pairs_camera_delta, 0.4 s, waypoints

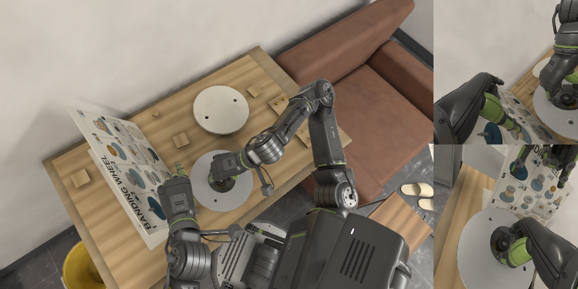R 15 113 822, -9 40 91, -98 11 -14, 22, tips 15 22 124, 15 72 125, 7 45 63, -10 42 57, -22 42 51. L -91 108 675, -17 -2 98, 20 98 5, 71, tips 15 12 123, 15 -104 124, 6 -43 74, -10 -40 67, -21 -39 60. Base. Camera 904, 8 -40 -91

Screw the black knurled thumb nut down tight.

R: position x=+0 y=+1 z=+0 rotation rx=+3.7 ry=-18.0 rz=-41.3 grip=+1 thumb thumb_x=+0 thumb_y=+0 thumb_z=+0 index index_x=+0 index_y=+1 index_z=+0 middle middle_x=+0 middle_y=-2 middle_z=+9 ring ring_x=+0 ring_y=-2 ring_z=+7 little little_x=+1 little_y=-3 little_z=+7 | L: position x=+0 y=+0 z=+0 grip=-1 thumb thumb_x=+1 thumb_y=+0 thumb_z=+0 index index_x=+0 index_y=-2 index_z=+0 middle middle_x=+0 middle_y=+0 middle_z=+0 ring ring_x=+0 ring_y=+0 ring_z=+0 little little_x=+0 little_y=+0 little_z=+0 | base forward=+0 left=+0 turn_left=+0.0
